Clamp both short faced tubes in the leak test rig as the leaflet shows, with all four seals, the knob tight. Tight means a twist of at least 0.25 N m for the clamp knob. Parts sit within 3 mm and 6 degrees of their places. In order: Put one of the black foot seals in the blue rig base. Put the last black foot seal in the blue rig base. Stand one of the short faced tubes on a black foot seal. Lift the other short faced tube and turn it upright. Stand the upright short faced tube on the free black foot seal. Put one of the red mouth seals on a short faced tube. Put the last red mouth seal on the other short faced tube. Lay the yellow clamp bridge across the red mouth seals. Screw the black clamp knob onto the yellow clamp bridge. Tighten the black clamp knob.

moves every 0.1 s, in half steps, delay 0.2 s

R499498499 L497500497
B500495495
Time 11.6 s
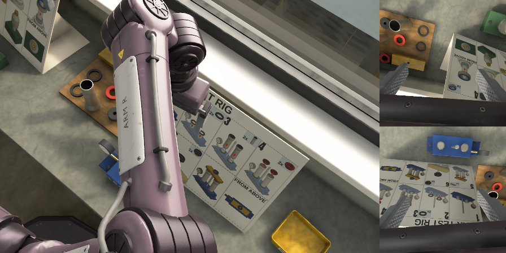C564 R510655327500600500411500546110e505588251 L423662404500600500411500546110e367594352

R497500497 B499484482
B498470468
B497460457
L515494487 B497457454
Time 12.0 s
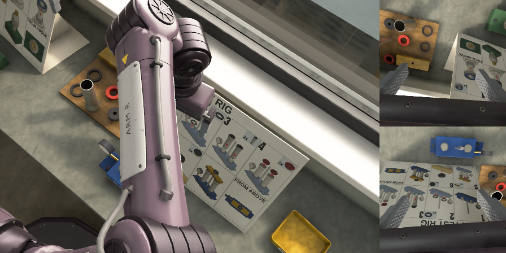C564 R517654319501600499414501550110e510588242 L434662401501600499414501551110e378594351

B498462459
B498473472
B499489488
hold
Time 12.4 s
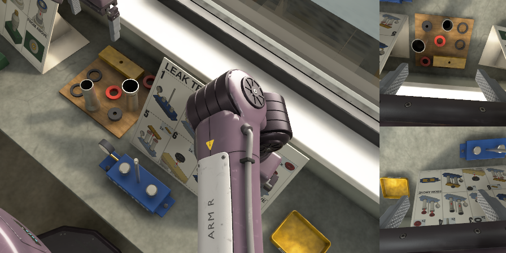C564 R540656294499600500420499560110e520588224 L467661385499600500420499560110e399594345

hold
hold
hold
hold
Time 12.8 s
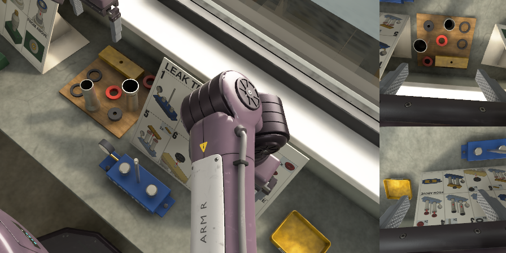C564 R537654296501600499420501560110e521587221 L465662387500600499421501561110e402594344

hold
hold
hold
hold
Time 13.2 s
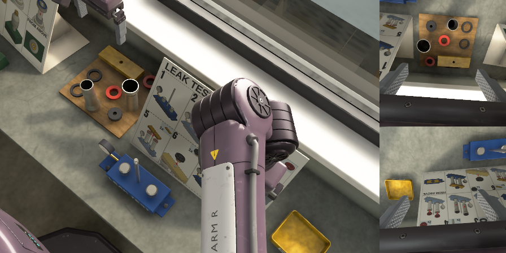C564 R540655293500600500420500561110e521588220 L468662385500600500421500561110e403594344

R500500497500496500465 L493504499500504500460
R503502494503490500500e494496497 L492510497501510499460e490498501
R500502494506484500500 L484516499503514497460
R497500494506480500500e496498487 L476522499501518496500e470500507
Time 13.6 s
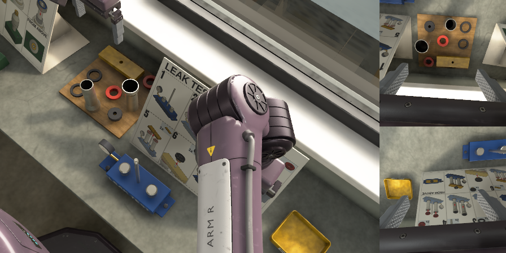C564 R540655294500600500419500559110e521588220 L466663386500600500422500563110e403594344

R500500494507474501500 L470530502501524496460
R503502494507468501500 L467534504501528496474
R503504494508466500500 L470536504501528496500
R501504493508468500500 L469538503501528496500
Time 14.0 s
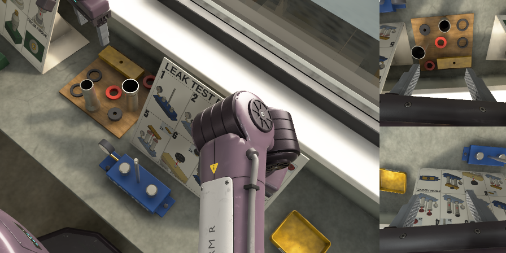C564 R540656293499600505410497543075e520588216 L461668386502600501433501574070e395594345

R501504490508468500500 L467538502501530496500
R501504493508468500500 L466534500501530496500
R501504493507466501500 L469536500503528497500e462526521
R503504492508466503500 L470538502504528496500e461536526
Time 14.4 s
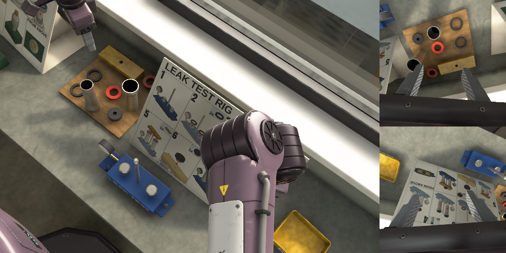C564 R541657292497599511402495519075e521590210 L455677387506600501451502587062e385597349

R501504493510468501500 L469538503501530496500
R500504492508468500500 L469536503501530496500e465530516
R501502490508468500500 L467536502501528496500e463536517
R501502490507468501500 L467540502501528496500e466540517
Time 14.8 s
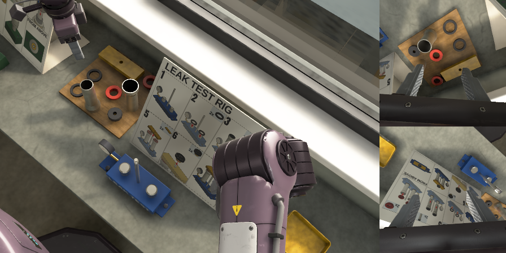C564 R542658290492598516400493493075e523592206 L449685388509600501472502596062e376603353

R501502493507468501500 L472544503501528496500e469542517
R501504493508468500500 L476548502501530496500e475544517
R501504493508466500500 L480554500501530496500e479548518
R501504490507466501500 L484556499501528496500
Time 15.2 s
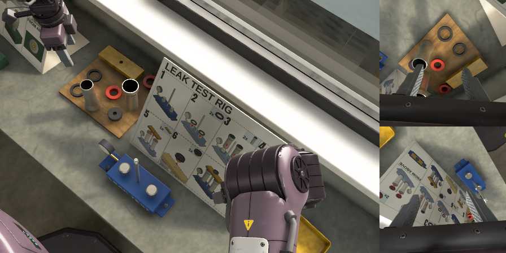C564 R542659289487597519406494465075e524595202 L442696389513599499497501600062e366614357

R503502492508468500500e508508497 L486560500500528497500e490544516
R501504490510468501500 L489564500501530499500
R501504490508468503500 L496572499501530499500e503546517
R503504489507468501500 L501574499500528497500e506554520
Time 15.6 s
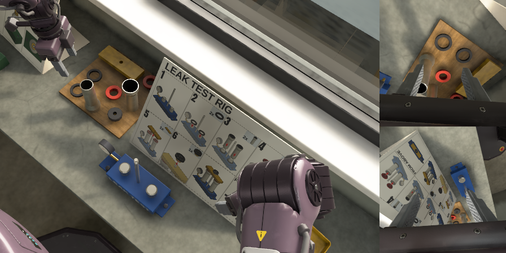C564 R543660287481596522418497442075e525596200 L439710389514599496520501598062e363623361

R501504490506472500500 L499566499500524497500
R499502493506478500500 L497554497500520497500
R499502493506484500500 L497540497500516497500e507524507
R499500493503488500500 L499526496500510497500
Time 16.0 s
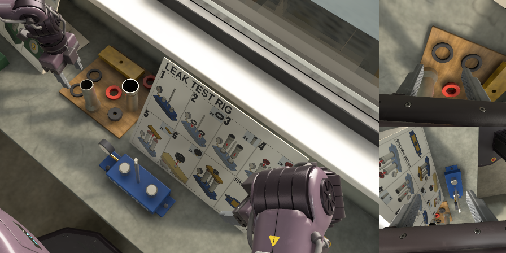C564 R543661286476595521431499428075e524596200 L439723389515599494537500593062e364631363

L500512497501504499500
R499498499500498500500
hold
L499498499500500500500
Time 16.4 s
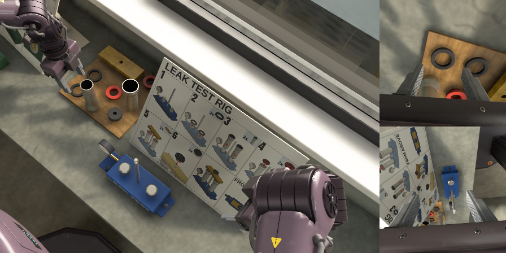C564 R543661285474594521437500423075e524596200 L439729389516598493543500591062e364634364

hold
hold
R499500496
R497498494 L499496496
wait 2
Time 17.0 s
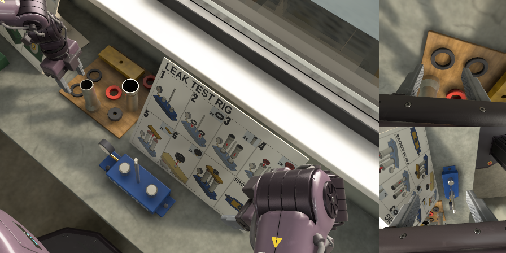C564 R543661285474594521437500423075e524596200 L439728389516598493543500590062e364634364

hold
hold
L500506500
L500514500
L499522499
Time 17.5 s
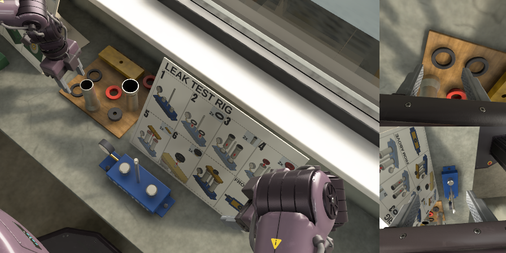C564 R543661285474594521437500423075e524596200 L439728389516598493543500591062e364634364

L497528497
L497532497
L499532499
L499524499
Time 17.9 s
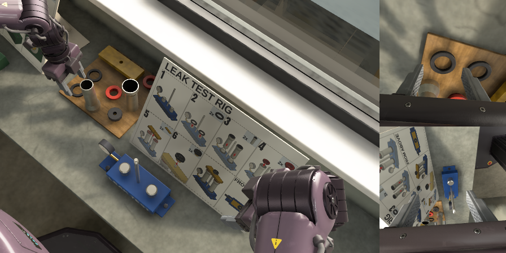C564 R543661285474594521437500423075e524596200 L439733389516599493543500591062e365636365

L499516499
L499508499
hold
hold
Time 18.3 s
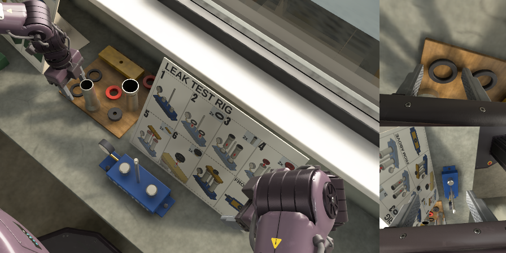C564 R543661285474594521437500423075e524596200 L439739389516598493543500591062e366638365

L500500497500500500460
L500500497500500500460
L499500499500500500460
hold
L499500499500500500460
L500498500500500500490
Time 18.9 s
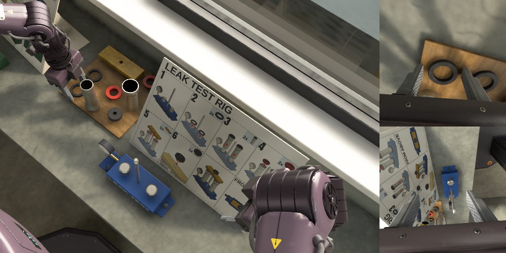C564 R543661285474594521437500423075e524596200 L439739389516599493543500590057e366638366

L500498500500500500490
L499500499500500500490
hold
hold
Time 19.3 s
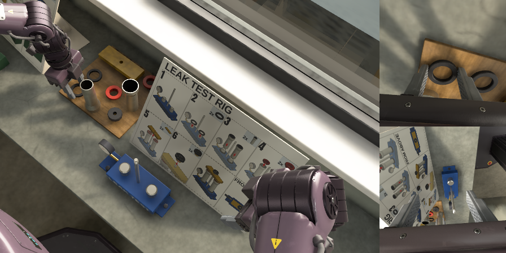C564 R543661285474594521437500423075e524596200 L439739389515599492543500590047e366638366

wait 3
L500486497
L501472499
L501454499
L500442494500502500500
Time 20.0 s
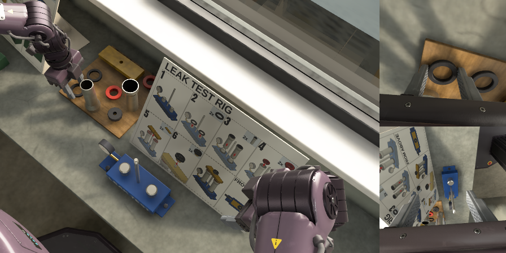C564 R543661285474594521437500423075e524596200 L439738389515599492543500590047e366638366

L497432483
L494428469500504500500
L487434453500506500500
L481440442499506501500e469482483
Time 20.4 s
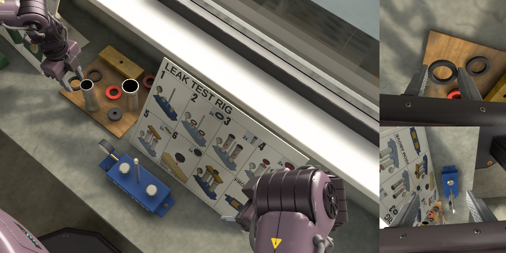C564 R543661285474594521437500423075e524596200 L439726388516598493543500590047e363635364

L478448431499506501500
L481454422500508500500
L493460422500508500500
L507466428499508501500
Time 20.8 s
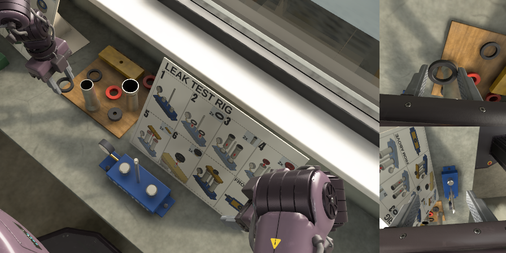C564 R543661285474594521437500423075e524596200 L436713376515599492547500588047e355632360

L522478432497506500500
L536486435499506499500e533476510
L553494438500506500500
L566502442500506500500
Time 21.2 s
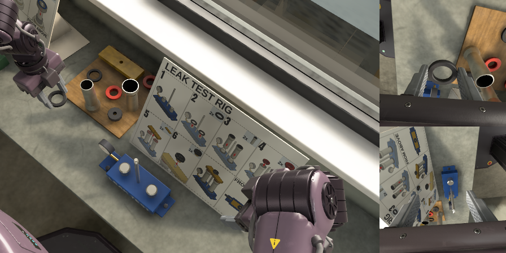C564 R543661285474594521437500423075e524596200 L437706360515599491552500586047e353630359

L570506443
L570506446499504499500
L570506443499506499500e588482511
L572508442
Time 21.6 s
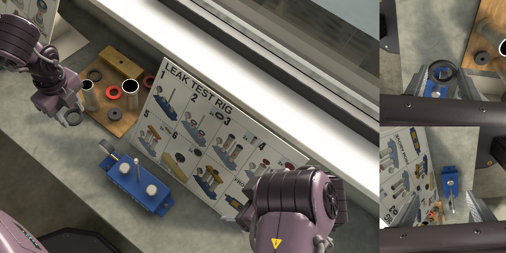C564 R543661285474594521437500423075e524596200 L450706347514599491555500583047e368624363

L573506443500504497500
L570508446500504497500
L565514452499504499500e585498491
L554524457500504500500
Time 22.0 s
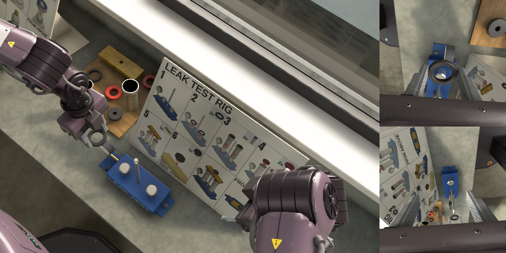C564 R543661285474594521437500423075e524596200 L467708334514599490558500581047e388622364

L538534470
L523542480500502497500
L510544490
L503542497
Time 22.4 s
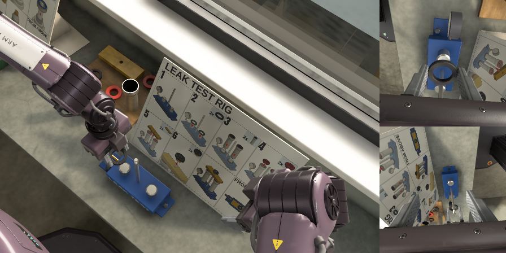C564 R544661285474594521437500423075e524596200 L479713325513599490560500580047e405623362

L500534500
L500524500
L499512499
hold
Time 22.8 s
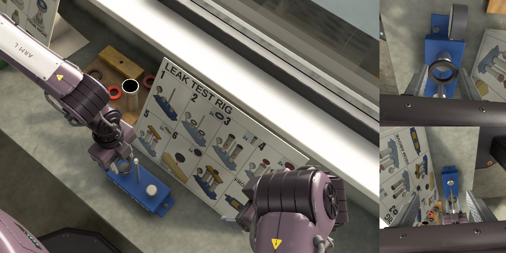C564 R543661285474594521437500423075e524596200 L481722324514598489561500580047e408628363

hold
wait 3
L496498501
hold
hold
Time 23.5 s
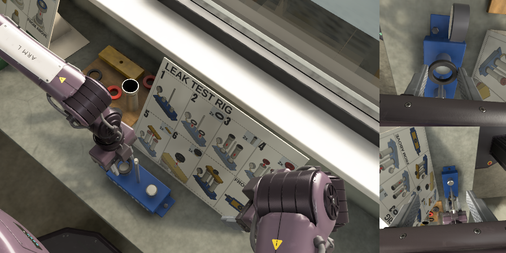C564 R543661285474594521437500423075e524596200 L481724324514598489561500580047e409629363

hold
L499502499
L499506499
L499508499
L500510497
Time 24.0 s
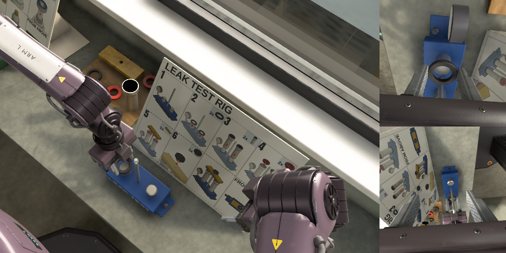C564 R543661285474594521437500423075e524596200 L481724324514598489561500580047e409629363

L499508499
L499506499
hold
hold
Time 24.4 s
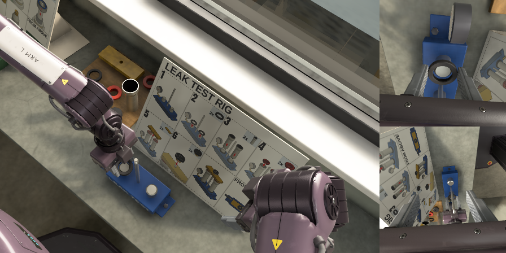C564 R543661285474594521437500423075e524596200 L481727324514598489561500580047e410630363

hold
L497502500
L497506500
L497512500e508500497
L499514499
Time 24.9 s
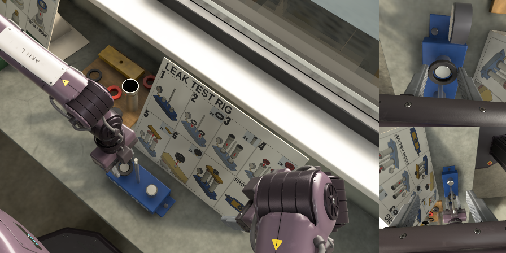C564 R543661285474594521437500423075e524596200 L482727324514598489561500580047e410631363

L499514499
L496514499
L496514499
L497514500
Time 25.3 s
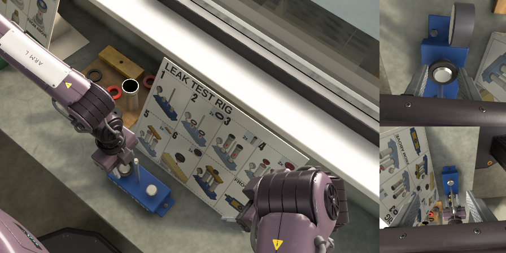C564 R543661285474594521437500423075e524596200 L482730324514598489561500580047e411631363

L497512500
L499510501
hold
hold
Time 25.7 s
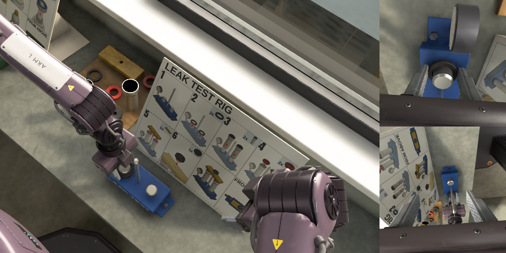C564 R543661285474594521437500423075e524596200 L482733324514598489561500579047e412633363

hold
L497500500500500500516
hold
hold
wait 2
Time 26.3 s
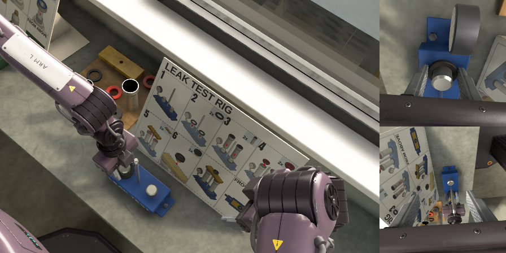C564 R543661285474594521437500423075e524596200 L482734324514598489561500579047e412634363

hold
L499500499
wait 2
L499486499
L497470500
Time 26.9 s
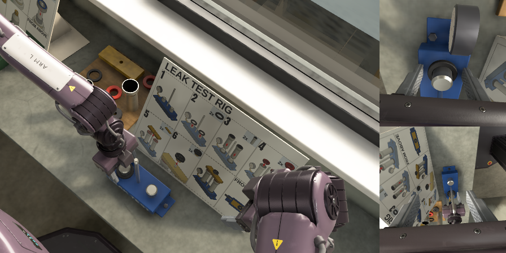C564 R543661285474594521437500423075e524596200 L482734324514598489561500580062e412634363

L494452503
L490440504500502500500
R496498499 L485430516501508501500
L476428530503512503500e469452494
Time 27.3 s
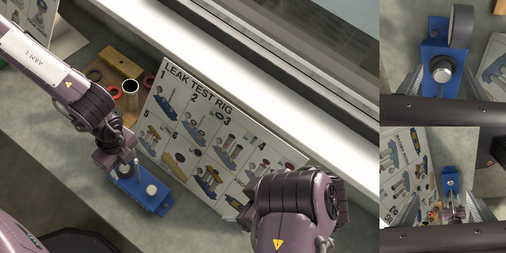C564 R544661285474594521437500423075e524596200 L481728324514598489561500580063e410631363

L469432545506518506500
L461440560507526507500
L455448568507530507500
L451452575507532507500
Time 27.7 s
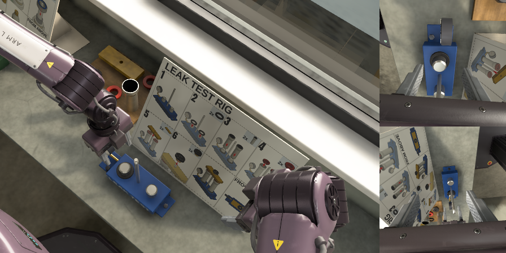C564 R543661285474594521437500423075e524596199 L477713330511599491568499574063e403621362

L449458579510532507500
L451464584510532507500e466472486
L455472588511532506500
L461476594513530504500
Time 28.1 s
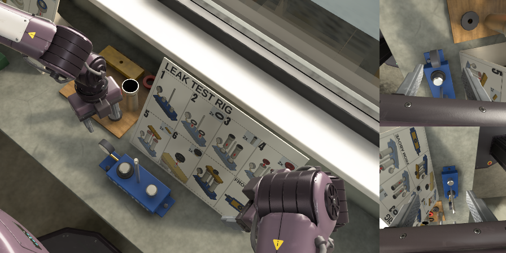C564 R543661285474594521437500423075e524596199 L467703347504600495583499555063e392615361

L467484596514530506500
L471492598514532506500e499488493
L472496602516532504500
L472498602516532504500
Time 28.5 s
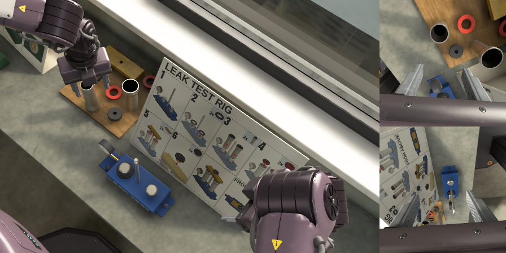C564 R543661285474594521437500423075e524596200 L459698367500600503594499534063e386611359

L472502596514530503500
L475510588514526503500
L479526572513522501500
L485544552510518501500e500530517
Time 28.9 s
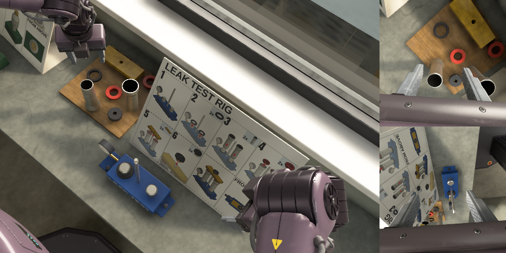C564 R543661285474594521437500423075e524596200 L454697390499599513599499511063e385610359

L489564534507512501500e500550525
L493576518
L496578507501502499500e506554523
L497574500501502499500e503556520
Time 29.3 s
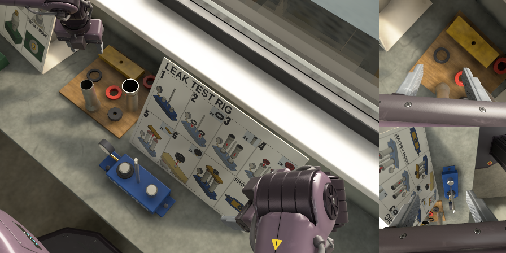C564 R543661285474594521437500423075e524596199 L451707402500598520600501497063e384616362

L496566499
L499552499
L499540499
L499528496
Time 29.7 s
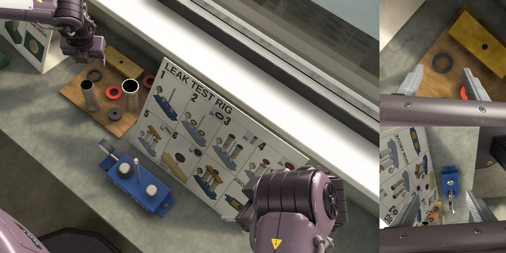C564 R543661285474594521437500423075e524596199 L450723404500598521600501496063e385627366

L499514496
hold
hold
hold
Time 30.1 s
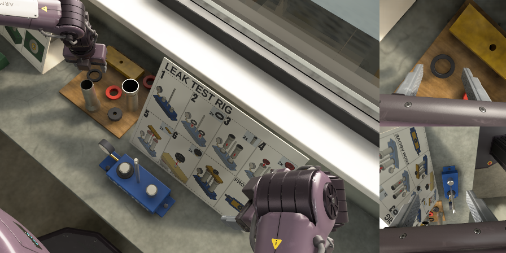C564 R543661285474594521437500423075e524596199 L450730403501598521600500496063e386630367

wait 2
L499506499
L499516499e506522506
L499528499
L499534499
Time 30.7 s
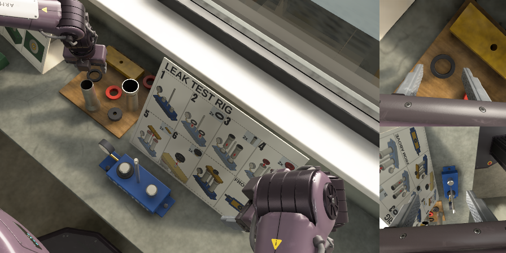C564 R543661285474594521437500423075e524596200 L450731403501598521600500496063e386630367

L499530499
L500520497
L499510499
hold
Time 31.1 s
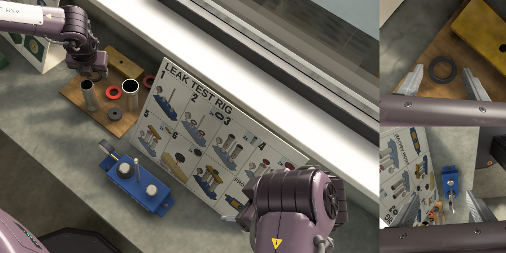C564 R543661285474594521437500423075e524596199 L450738403501598521600500496063e387635368

hold
L499498499
hold
hold
hold
L500498497
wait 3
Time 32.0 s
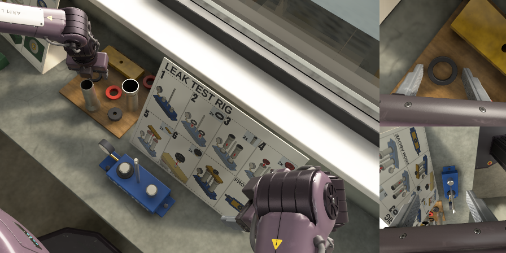C564 R543661285474594521437500423075e524596199 L450739403501598521600500496063e387636368

L499498499500500500460
L499498499500500500460
L497498500500500500460
hold
L499500499500500500460
L499500499500500500460
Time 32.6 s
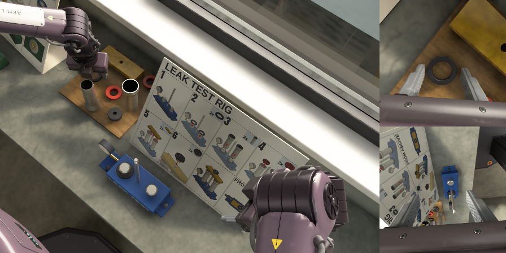C564 R543661285474594521437500423075e524596199 L450739403500598521600500496050e387636368

L499500499500500500490
L499500499500500500490
L499500499500500500490
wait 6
L499486499
L500470497
L501450499
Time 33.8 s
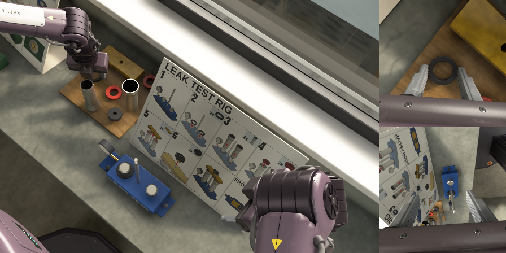C564 R543661285474594521437500423075e524596200 L450739403500598521600500496046e387636368

L499438499
L497420500
L494406500
L496402499
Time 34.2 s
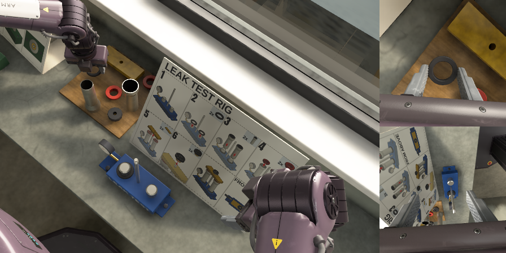C564 R543661285474594521437500423075e524596199 L451729403501598521600500496046e385632367

L500404494
L506416483e507452484
L513428470e514448480
L522442455e520450480
